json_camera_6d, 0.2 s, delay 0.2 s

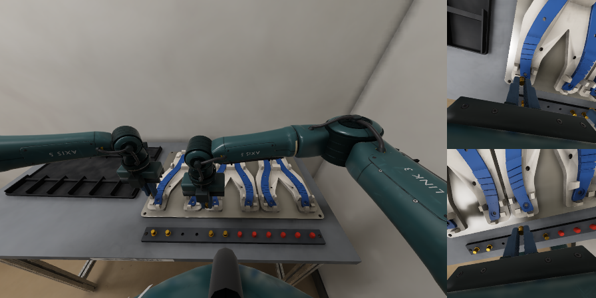R -52 171 465, 1 78 62, 100 1 -2, 10. L -243 144 501, -1 79 62, 100 2 0, 10. Base. Camera 1363, 0 -79 -62
{"right": {"position": [-0.052, 0.171, 0.465], "rotation": [0.015, -0.623, 0.782, 1.000, 0.006, -0.015], "gripper": 0.010}, "left": {"position": [-0.243, 0.144, 0.501], "rotation": [0.013, -0.618, 0.786, 1.000, 0.017, -0.003], "gripper": 0.010}, "base": [0.000, 0.000, 0.000]}

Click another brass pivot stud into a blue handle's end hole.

{"right": {"position": [-0.033, 0.147, 0.496], "rotation": [0.015, -0.625, 0.780, 1.000, 0.006, -0.015], "gripper": 0.000}, "left": {"position": [-0.232, 0.143, 0.500], "rotation": [0.013, -0.618, 0.786, 1.000, 0.017, -0.004], "gripper": 0.000}, "base": [0.000, 0.000, 0.000]}
